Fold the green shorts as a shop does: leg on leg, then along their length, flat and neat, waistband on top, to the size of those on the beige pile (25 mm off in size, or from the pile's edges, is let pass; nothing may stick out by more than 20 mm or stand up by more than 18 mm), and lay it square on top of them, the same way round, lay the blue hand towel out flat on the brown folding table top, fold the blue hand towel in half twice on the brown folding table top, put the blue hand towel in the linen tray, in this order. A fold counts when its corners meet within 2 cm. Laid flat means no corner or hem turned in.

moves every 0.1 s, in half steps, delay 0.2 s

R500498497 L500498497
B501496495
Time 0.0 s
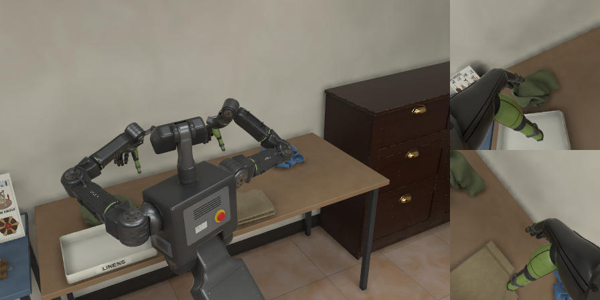C527 R476708672500600500431500572096t515488623i521606624m504606625r487607622l472604602e548712654 L387716648500600500569500428096t515512623i521394624m504394625r487393622l472396602e357688572

B504487482
B508474466
B510463451
B512454441
B513451437
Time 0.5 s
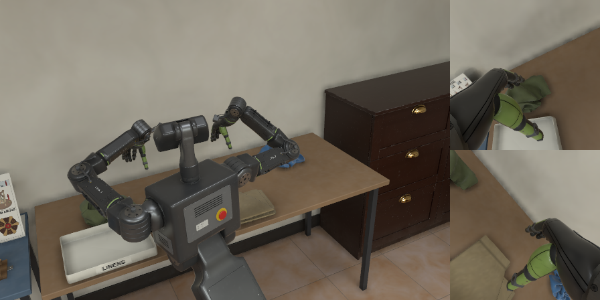C527 R488708677500600500436500577096t515488623i521606624m504606625r487607622l472604602e556713654 L397716659501600501564500423096t515512623i521394624m504394625r487393622l472396602e362688583

B512452437
R498494490 B511457443
B509465453
B507476468
B503489485
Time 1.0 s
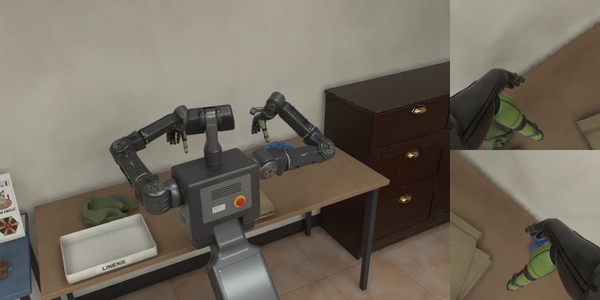C527 R533709690499600499456500590096t515488623i521606624m504606625r487607622l472604602e592713652 L441716693500600500544500410096t515512623i521394624m504394625r487393622l472396602e386688626

hold
hold
hold
hold
hold
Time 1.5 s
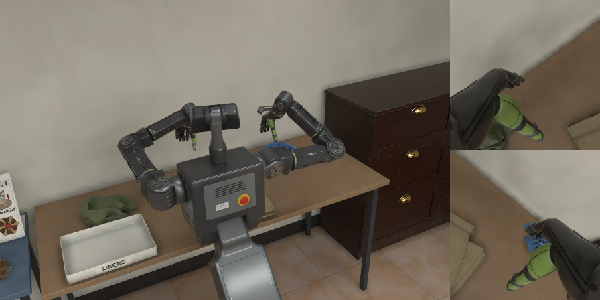C527 R539708690500600500459500591096t515488623i521606624m504606625r487607622l472604602e602711649 L447716697500600500541500409096t515512623i521394624m504394625r487393622l472396602e394688635

hold
hold
hold
L498498496
R500498497 L501500498500500497500
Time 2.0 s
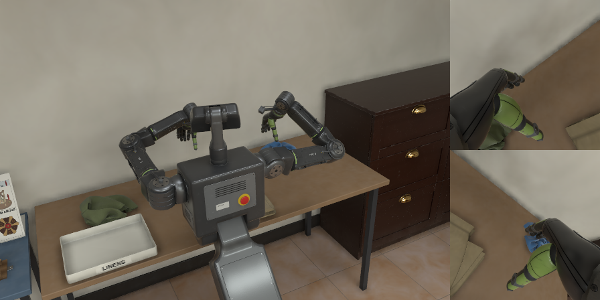C527 R540708691500600500459500591096t515488623i521606624m504606625r487607622l472604602e601712649 L448716697500600500541500409096t515512623i521394624m504394625r487393622l472396602e394688636

L503504500499500494500
L504506498499500489500
L507508498498500483500e489506494
L508512499498500477500
L511514499497498472500e481516492
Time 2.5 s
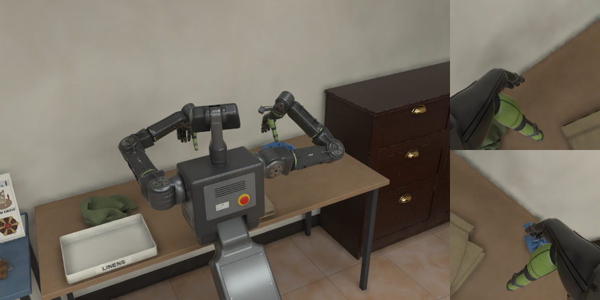C527 R540708691500600500459500591096t515488623i521606624m504606625r487607622l472604602e601713649 L449718698506600499541497409096t515512623i521394624m504394625r487393622l472396602e394690636

L514514499496498463500e476516488
L516512500496496458500e473518486
L517512498494494454500e473526483
L518502497495492449500e470526480
L517500495493488442500e466532478
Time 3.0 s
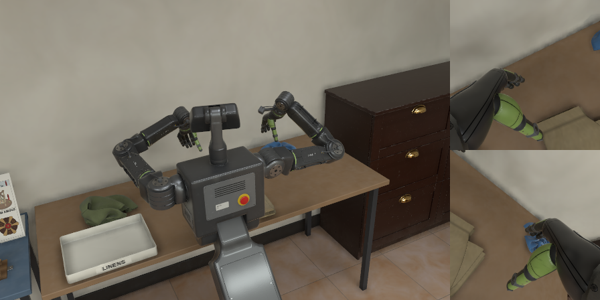C527 R540708691500600500459500591096t515488623i521606624m504606625r487607622l472604602e601713649 L454721698538593496539480410096t515512623i521394624m504394625r487393622l472396602e388694633

Re499504502 L514488499492486437500e465530474
L509486502490484433500e463534470
L501474506488478429500e462536464
L488462508489474424500e463536463
L473456511487472420500e461538456
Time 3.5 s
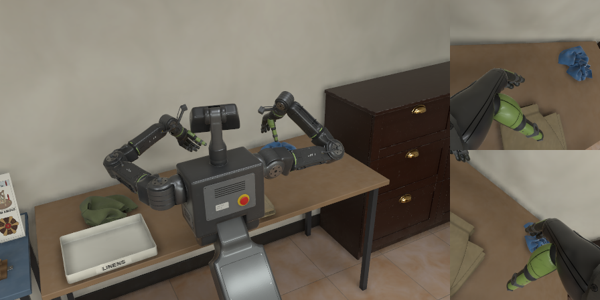C527 R540708691500600500459500591096t515488623i521606624m504606625r487607622l472604602e601713649 L460719699583556498531452418096t515512623i521394624m504394625r487393622l472396602e379702626

L455450515486468416500e462538451
L434444521484462412500e465536448
L410448525482460411500e467536445
L385452528482456411500e467534442
L359460525483452409500e469530436
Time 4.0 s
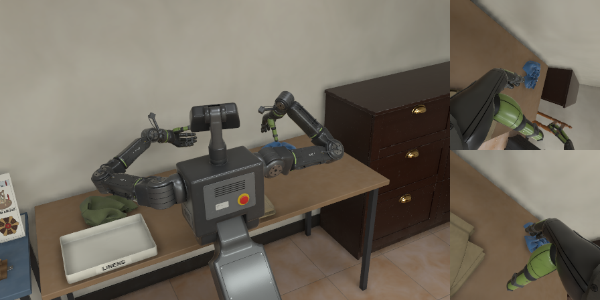C527 R540708691500600500459500591096t515488623i521606624m504606625r487607622l472604602e601713650 L449703705595483525505426433096t515512623i521394624m504394625r487393622l472396602e368712613

L336474518485450408500
L315486509488446407500
L300506495486444406500
L313504477493446407500e479512437
L341492461503452402500
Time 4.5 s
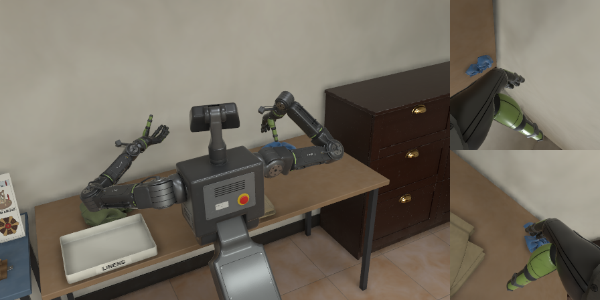C527 R540708691500600500459500591096t515488623i521606624m504606625r487607622l472604602e601713650 L409694712540433562472427438096t515512623i521394624m504394625r487393622l472396602e360720596

L377484452509462397500
L399486444514466398500
L410506437514466400500
L419524432513468402500
L430542425511468404500
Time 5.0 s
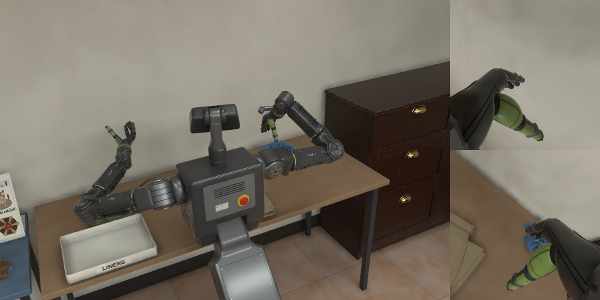C527 R540708691500600500459500591096t515488623i521606624m504606625r487607622l472604602e601713649 L362693700440444557447474419096t515512623i521394624m504394625r487393622l472396602e358725583

L442556422509466409500
L448568424505466411500
L453572441501468413500
L458568460499474419500
L466560475499478425500e499492502
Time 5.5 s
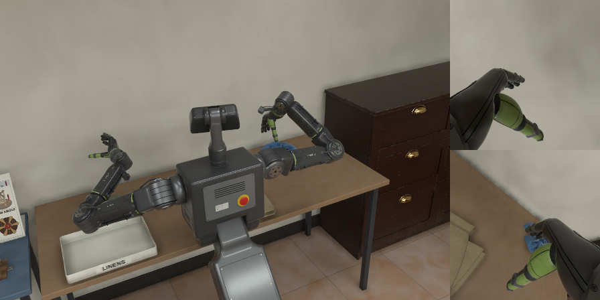C527 R540708690500600500459500591096t515488623i521606624m504606625r487607622l472604602e601713649 L342711679405514529473518405096t515512623i521394624m504394625r487393622l472396602e358730575

L476550478500480430500
L486542479500480436500e496488502
L496538476499480438500
L502530476498482442500e497488500
L509524479500484446500
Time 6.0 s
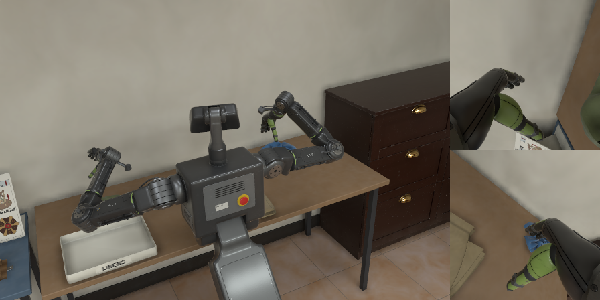C527 R540708691500600500459500591096t515488623i521606624m504606625r487607622l472604602e601713650 L336729672431572511508523403096t515512623i521394624m504394625r487393622l472396602e358729574

L514516480501484452500e496490499
L517512483497488456500
L515506481499488460500
L515502484499490466500e497492497
L516502487498492470500
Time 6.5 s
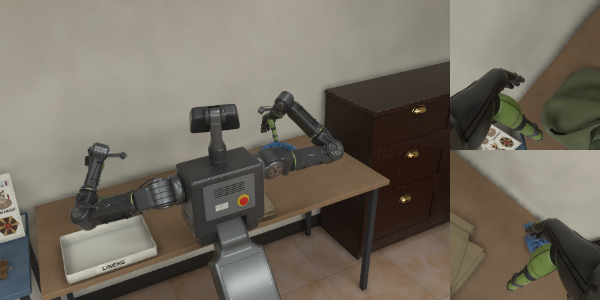C527 R540708690500600500459500591096t515488623i521606624m504606625r487607622l472604602e601713649 L341735666471596503531512406096t515512623i521394624m504394625r487393622l472396602e357726574

L514498489499494473500
L512498489499494479500
L509498492498496483500e498494499
L507498495499498489500
L504496495499498494500
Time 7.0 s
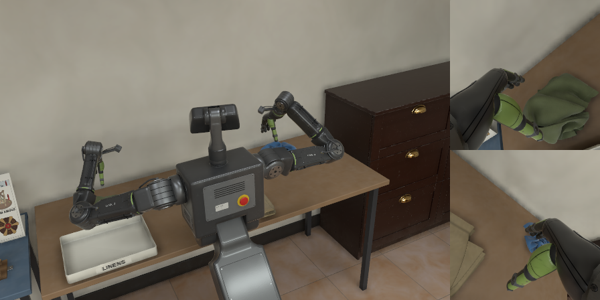C527 R540708690500600500459500591096t515488623i521606624m504606625r487607622l472604602e601713649 L345736663494600501539503408096t515512623i521394624m504394625r487393622l472396602e356726574

hold
hold
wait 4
L501496498
hold
hold
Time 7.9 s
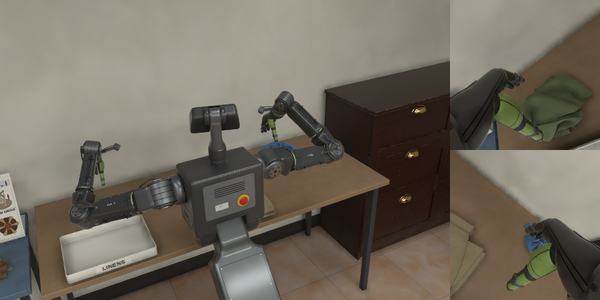C527 R540708690500600500459500591096t515488623i521606624m504606625r487607622l472604602e601713649 L346736663500600500541500409096t515512623i521394624m504394625r487393622l472396602e356725574

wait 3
Re492510509
hold
R504504514
R511510534502502501500 L500500497
R516518557503506503500
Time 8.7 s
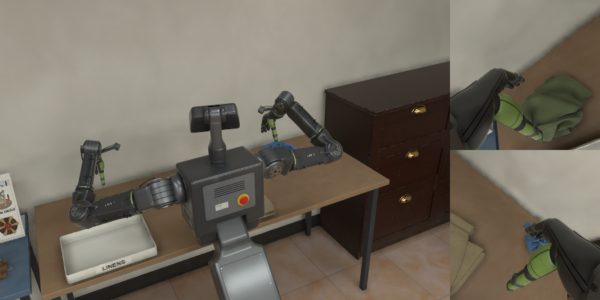C527 R540708691500600500459500591096t515488623i521606624m504606625r487607622l472604602e600714651 L346735663500600500541500409096t515512623i521394624m504394625r487393622l472396602e356724574

R518528574504506501500
R522536587506506499500e502506494
R526540595506508499500
R527546597506508502500
R524550594507508503500e495508506
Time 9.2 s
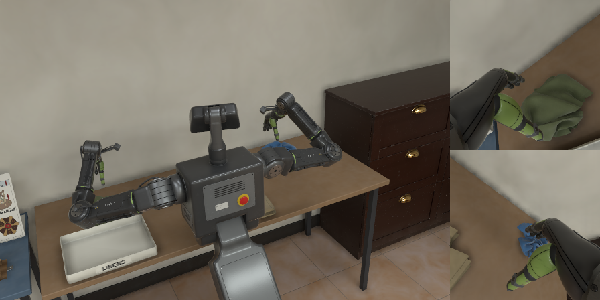C527 R544715707499600502463498593096t515488623i521606624m504606625r487607622l472604602e600717650 L346736663500600500541500409096t515512623i521394624m504394625r487393622l472396602e356724574

R518552592507508501500
R516550588507508501500e493488515
R516548585509508502500
R511552581509508502500
R509554577507508501500
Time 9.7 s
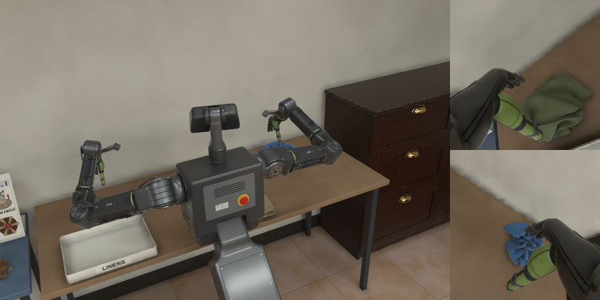C527 R550729733498600506470494595096t515488623i521606624m504606625r487607622l472604602e600714652 L346735663500600500541500409096t515512623i521394624m504394625r487393622l472396602e356724574

R507552570507508501500
R505552566509508502500
R504554565509508502500
R502560564504506501500
R498564563
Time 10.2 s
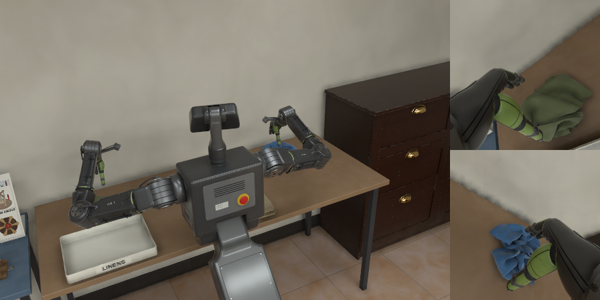C527 R553744755497599512477488597096t515488623i521606624m504606625r487607622l472604602e590725661 L346736663500600500541500409096t515512623i521394624m504394625r487393622l472396602e356724574

R495568563
R496572562
R495570550
R493564538
R495556522
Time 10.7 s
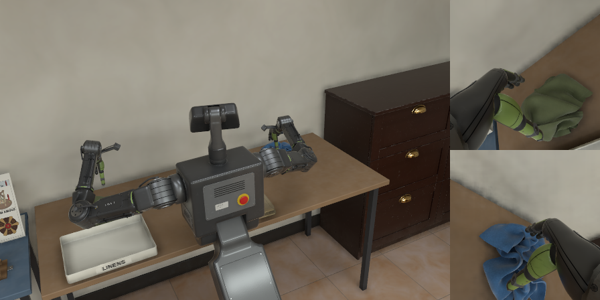C527 R553763772497599513479487597096t515488623i521606624m504606625r487607622l472604602e576733670 L346736663500600500541500409096t515512623i521394624m504394625r487393622l472396602e356724574

R498556509
R500552503
R500544503
R502532501
R500524500
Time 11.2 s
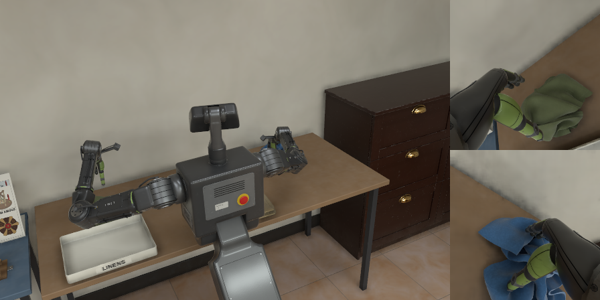C527 R552780778497599513479487597096t515488623i521606624m504606625r487607622l472604602e567737674 L346736662500600500541500409096t515512623i521394624m504394625r487393622l472396602e356724573

R500514497
R500508497
hold
hold
Rt502501501
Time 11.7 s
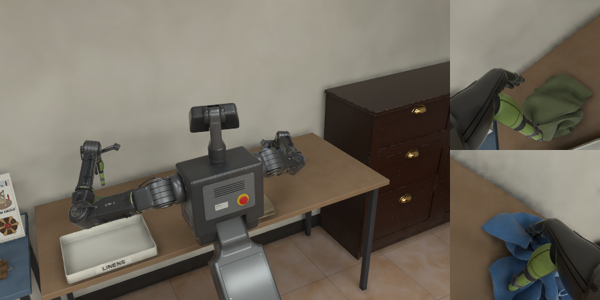C527 R552785779497599514480486597096t514487623i521606624m504606625r487607622l472604602e565738674 L346736662500600500541500409096t515512623i521394624m504394625r487393622l472396602e356724574

Rt502504501i500498501m500498500r500498500l500498501
Rt501506502i500495501m500495500r500495500l500497502
Rt501511502m500495500
Ri500493501m500495500r500495500
Ri500494500m500495500r500495500l500497502
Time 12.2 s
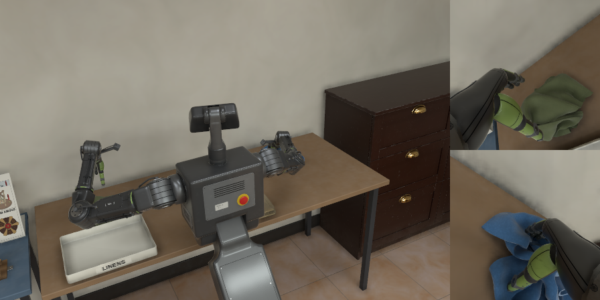C527 R552785779497599513480487597096t514487623i521603625m504603625r488603622l472602603e565738674 L346736662500600500541500409096t515512623i521394624m504394625r487393622l472396602e356724574

Rt501508501i500494500m500495500r500495500l500496502
Rt501508501i500495500m500495500r500495500
Rt501508501i500494500m500495500r500495500
Rt501508501i500494500m500495500r500495500l500498501
Rt501508501i500494500m500495500r500495500
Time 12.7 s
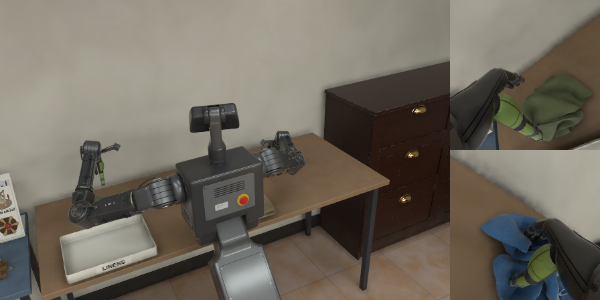C527 R552785779498599513480487597085t514495624i521595625m504596625r488596622l472598606e565738674 L346736662500600500541500409096t515512623i521394624m504394625r487393622l472396602e356724574

Ri500494500m500495500r500495500l501498501
R500498500t501507500i500494500m500495500r500495500l501496501
R498482499t501507500i500494500m500495500r500495500l501496502
R497466497t501507500i500494500m500495500r500495500l500498501
R494450498t500507500i500494500m500495500r500495500l500490502
